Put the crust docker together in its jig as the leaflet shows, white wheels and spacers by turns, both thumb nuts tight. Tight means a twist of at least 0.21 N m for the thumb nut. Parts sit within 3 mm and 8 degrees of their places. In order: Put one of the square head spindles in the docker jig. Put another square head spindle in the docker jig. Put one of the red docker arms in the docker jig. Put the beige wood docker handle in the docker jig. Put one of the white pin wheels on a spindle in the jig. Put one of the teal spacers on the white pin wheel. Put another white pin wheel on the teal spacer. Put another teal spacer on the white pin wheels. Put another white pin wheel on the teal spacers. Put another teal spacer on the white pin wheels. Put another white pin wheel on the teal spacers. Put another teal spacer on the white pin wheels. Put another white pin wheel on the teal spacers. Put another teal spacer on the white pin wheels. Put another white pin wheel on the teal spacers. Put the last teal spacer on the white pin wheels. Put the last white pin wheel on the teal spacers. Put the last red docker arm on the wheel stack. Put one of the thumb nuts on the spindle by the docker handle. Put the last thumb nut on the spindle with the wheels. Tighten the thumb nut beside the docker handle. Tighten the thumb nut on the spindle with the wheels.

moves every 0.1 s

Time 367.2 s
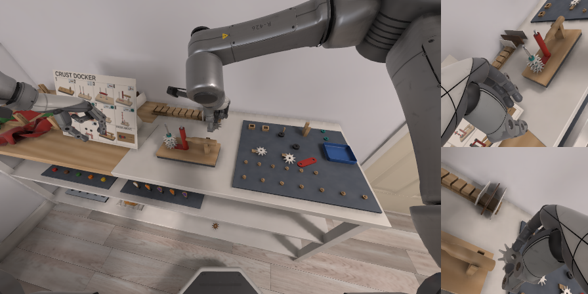C545 R491588363496600503530498595012t516531625i517570627m507548567r489546560e571510330 L399584346500600500439500421030t515472635i526426636m507426635r489456571e352521248 E500546

R452499515
R453499515502499502500
R453499516
R454499516502498502500
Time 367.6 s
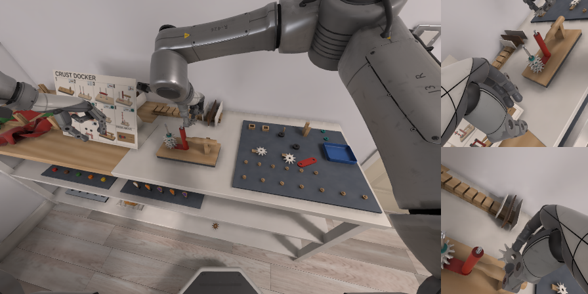C545 R470588369494600504529498596012t516531625i517570627m507548567r489546560e552514332 L399584346500600500439500421030t515472635i526426636m507426635r489456571e353521248 E500546

R455498515
R459498514
R464498513501499501500
R470499511502498501500
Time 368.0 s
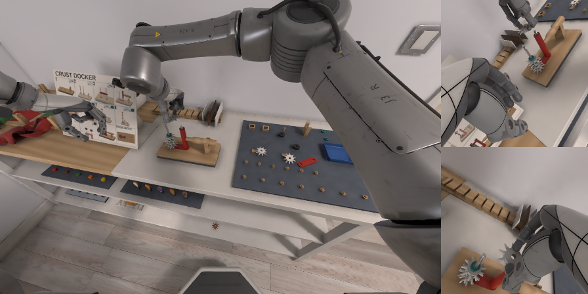C545 R453588375494600505527497596012t516531625i517569627m507548567r489546560e535518330 L399584346500600500439500421030t515472635i526426636m507426635r489456571e353521248 E500546

R474500509
R481504507
R489509505
R497511503
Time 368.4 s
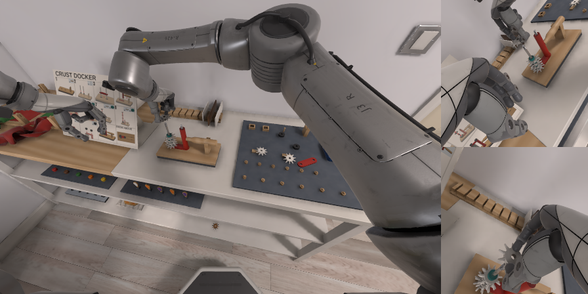C545 R446591377493600506526496596012t516531625i517569627m507548567r489546560e526522329 L399584346501600500439501421030t515472635i526426636m507426635r489456571e353521248 E500546

R501508501
R502504499
R501501499500500501500
hold
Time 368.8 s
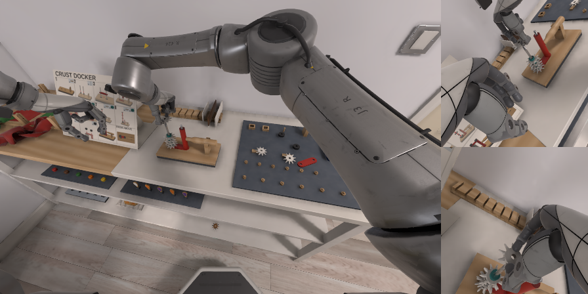C545 R445593378492600506527496596012t516531625i517569627m507548567r489546560e526524329 L399584346501600500439501421030t515472635i526426636m507426635r489456571e353521248 E500546

R501499499
hold
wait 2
R503498498
hold
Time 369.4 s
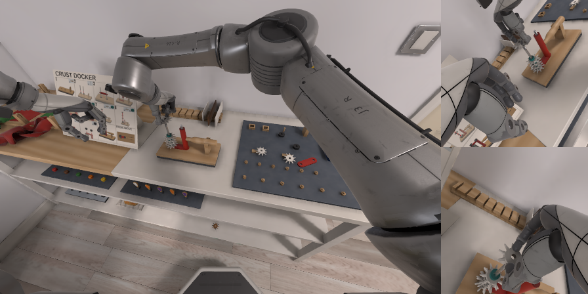C545 R446593377492600506526496596012t516531625i517569627m507548567r489546560e526524329 L399584346501600500439501421030t515472635i526426636m507426635r489456571e353521248 E500546

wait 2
R501499499
hold
R501500498499500500500
R500501497
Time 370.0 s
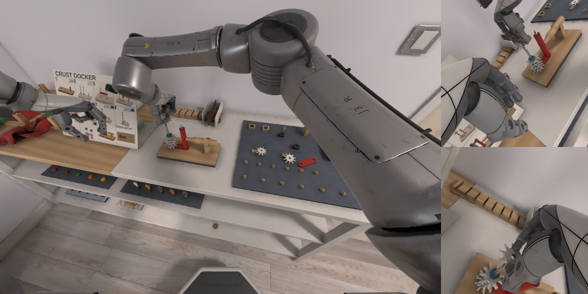C545 R446593377492600505527497596012t516531625i517569627m507548567r489546560e527524329 L399584346501600500439501421030t515472635i526426636m507426635r489456571e353521248 E500546

R500501497498500501500
R500501497
R501500498498500501500
R501500498
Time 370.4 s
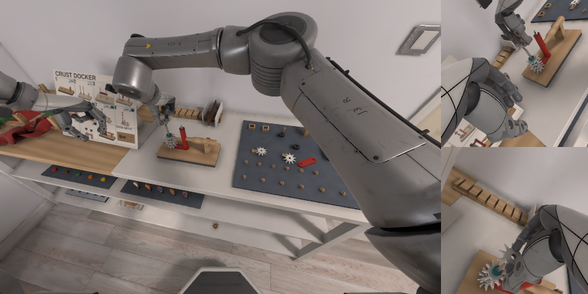C545 R445594376491600503527500596012t516531625i517569627m507548567r489546560e527525329 L399584346501600500439501421030t515472635i526426636m507426635r489456571e353521248 E500546

R501500498
hold
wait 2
R501500498
hold
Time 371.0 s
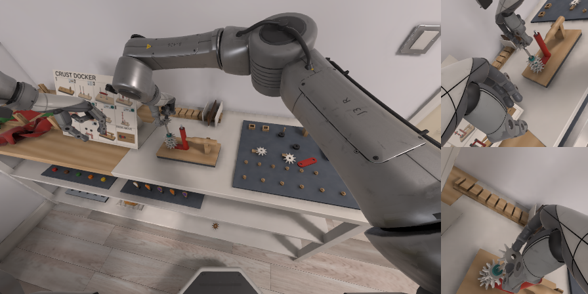C545 R445594376491600502527500596012t516531625i517569627m507548567r489546560e527525329 L399584346501600500439501421030t515472635i526426636m507426635r489456571e353521248 E500546

R501501498
hold
R501501499
R501501499
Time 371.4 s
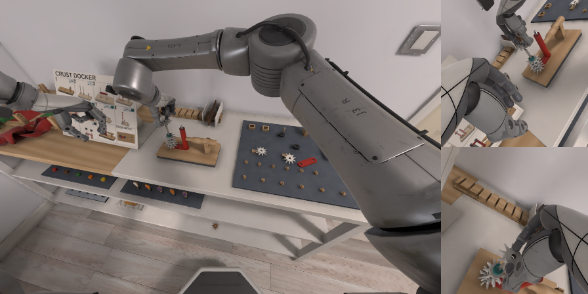C545 R445595376491600502527500596012t516531625i517569627m507548567r489546560e527525330 L399584346501600500439501421030t515472635i526426636m507426635r489456571e353521248 E500546

R501502499
R501502499
R501502499
R501502498
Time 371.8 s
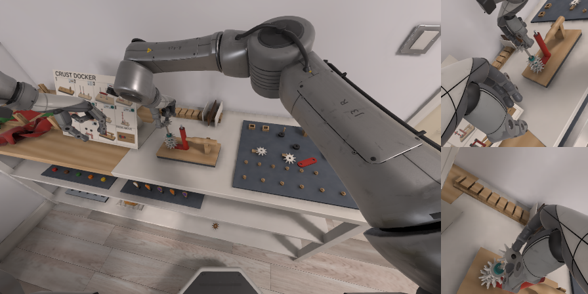C545 R445597376491600502527500596012t516531625i517569627m507548567r489546560e526526330 L399584346501600500439501421030t515472635i526426636m507426635r489456571e353521248 E500546

hold
hold
hold
R501500499
R501502499
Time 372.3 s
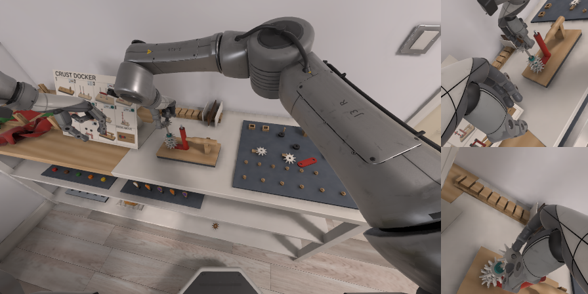C545 R445597376491600502527500596012t516531625i517569627m507548567r489546560e526527330 L399584346501600500439501421030t515472635i526426636m507426635r489456571e353521248 E500546

R501504499
R501504499
R501505499
R501505499
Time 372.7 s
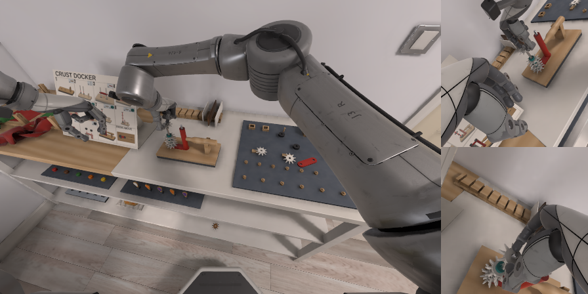C545 R445599376491600502527500596012t516531625i517569627m507548567r489546560e526528330 L399584346501600500439501421030t515472635i526426636m507426635r489456571e353521248 E500546

R501505499
R501504499
R501503499
R501502499
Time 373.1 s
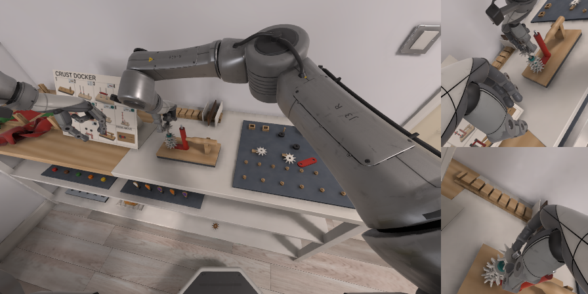C545 R445602376491600502527500596012t516531625i517569627m507548567r489546560e526529330 L399584346501600500439501421030t515472635i526426636m507426635r489456571e353521248 E500546

hold
hold
hold
Rt502516496i503484494m500500501r500500501
Rt499501503i500499501m500499506r500498504
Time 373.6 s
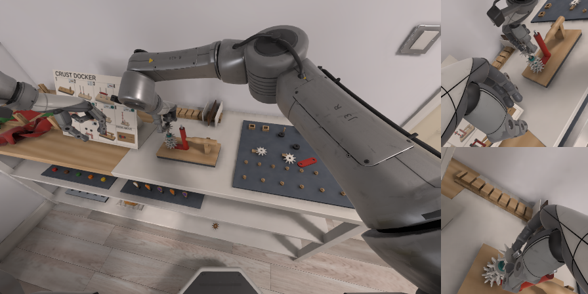C545 R445602376491600502527500596011t516531626i517569627m507548568r489546561e526529330 L399584346501600500439501421030t515472635i526426636m507426635r489456571e353521248 E500546

Rt497486506i499516506m500499510r500500507
Rt496477506i499521505m500501508r500498509
Rt496480503i499523504m500500507r500498507
Rt498487501i500511501r500498504
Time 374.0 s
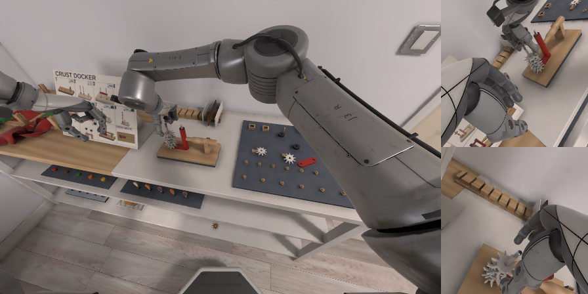C545 R445602376491600502527500596042t512511632i516592633m507548578r489543570e526529330 L399584346501600500439501421030t515472635i526426636m507426635r489456571e353521248 E500546

Rt499496500
Rt500498500
hold
hold
hold
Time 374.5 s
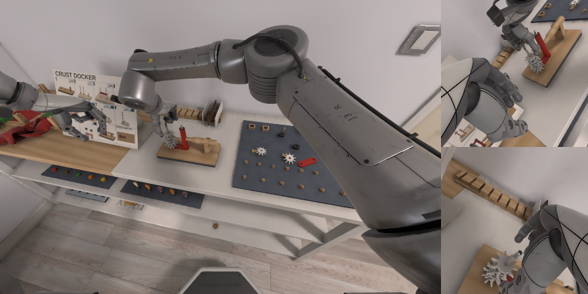C545 R445602376491600502527500596045t512509632i516593634m507547580r489543571e526529330 L399584346501600500439501421030t515472635i526426636m507426635r489456571e353521248 E500546

hold
R502494499
R502488499
R501479498
R502473498
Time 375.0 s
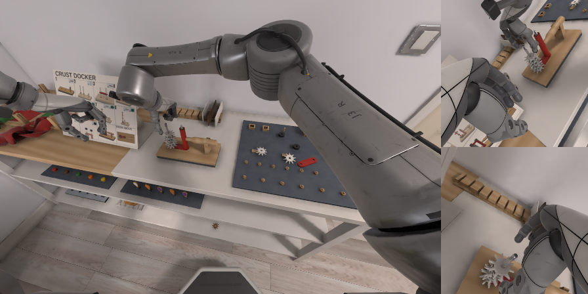C545 R445598376491600502527500596046t512509632i516593634m507547580r489543571e526527330 L399584346501600500439500421030t515472635i526426636m507426635r489456571e353521248 E500546

R512470499499502500500
R526472501499504500500
R540484502499506500500
R551496503500507499500
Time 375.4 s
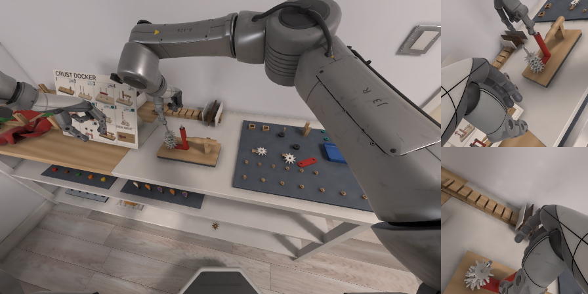C545 R454588377491600502531501595046t512509632i516593634m507547580r489543571e535520331 L399584346501600500439501421030t515472635i526426636m507426635r489456571e353521248 E500546

R555503504499508499500
R556504504499509499500t500501500i500499500
R556504504499509499500t500501499i500499499
R556504504499508499500t501502498i500498498
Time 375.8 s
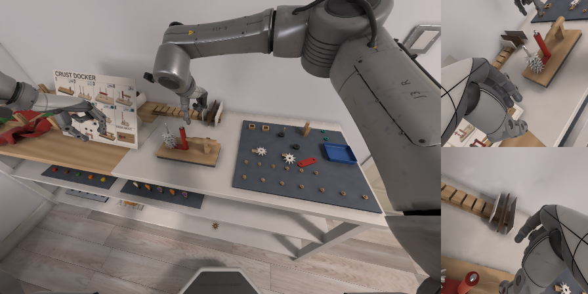C545 R477589379492600503542501591044t512510632i516592633m507547580r489543571e553517333 L399584346501600500439501421030t515472635i526426636m507426635r489456571e353521248 E500546

R556504503499508499500t500503500i500497500
R556504503499509499500t500507500i500493500m500500498r500501498
R555504503499509498500t501502497i500498497m500500501r500500501
R555504504499509498500t500502499i500498499m499500500r500501500
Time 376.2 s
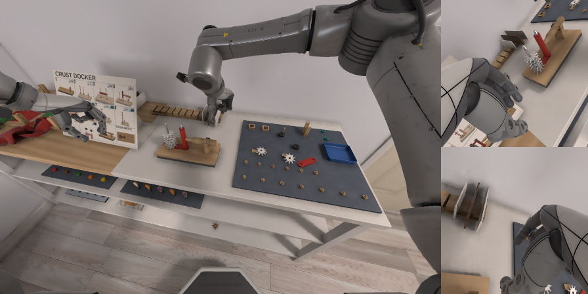C545 R499591381493600503553501585036t513515631i516586632m507547579r489544570e570516332 L399584346501600500439501421030t515472635i526426636m507426635r489456571e352521248 E500546

R554503504499509499500t500496499i500504499m500500501r500500501
R554503504499508499500t500500498i499499497
R555503503499508499500t500502498i500500499
R556503503499509499500t500505499i500495500m500500499r500500499
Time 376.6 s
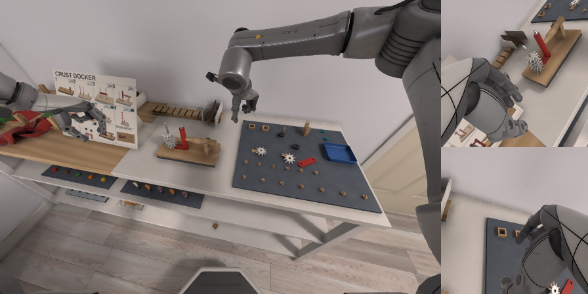C545 R522593383495600503563501578037t513514628i516587629m507547580r489544571e586516329 L399584346501600500439501421030t515472635i526426636m507426635r489456571e352521248 E500546

R555503504499509499500t500501498i500499498m500500501r500499500
R555504504499508499500t501502496i500497495
R555503504499508499500i500499495r500500501
R555502504499508499500t500502496i500497496
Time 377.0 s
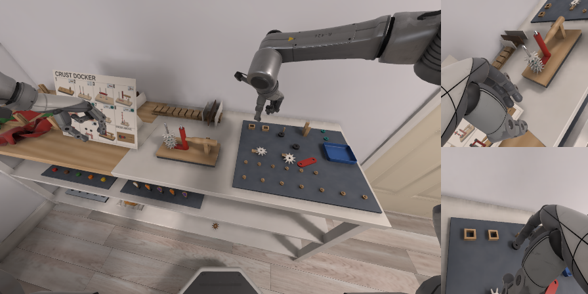C545 R545594385496600502572502570032t514517625i516584625m507547581r489543571e600517323 L399584346501600500439501421030t515472635i526426636m507426635r489456571e352521248 E500546

R554503504500509499500i500497498
R554504503500509499500t500502499i500496499
R554503503499508499500t500502500
R555503504499508499500t500503500i500497500
